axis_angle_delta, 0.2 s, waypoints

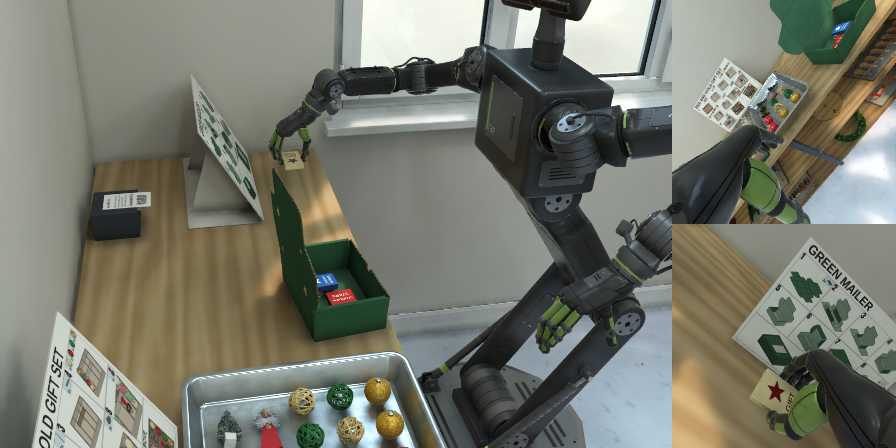R 495 -404 912, 0 0 -100, 100 4 0, 44, tips 16 17 124, 21 76 125, 4 76 125, -12 76 121, -27 73 109. L 174 540 993, 3 17 -98, -98 21 0, 96, tips 15 12 123, 21 -106 124, 4 -106 125, -13 -107 121, -28 -104 102. Base. Camera 802 1416 1791, -20 -84 -51, -98 22 2

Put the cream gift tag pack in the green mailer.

right position: -0.5 4.9 0.8; rotation: 0.40 0.50 0.77 0.6; gripper: 2.9; thumb: 0.0 2.1 -0.4; index: 0.0 -1.2 -0.2; middle: 0.0 -0.5 -0.1; ring: 0.0 -0.3 -0.1; little: 0.0 0.0 0.0
left position: 0.0 0.0 0.0; rotation: -0.96 -0.28 -0.02 0.1; gripper: 9.6; thumb: 0.0 0.0 0.0; index: 0.0 0.0 0.0; middle: 0.0 0.0 0.0; ring: 0.0 0.1 0.0; little: 0.0 -0.1 0.0
base: 0.0 0.0 0.0
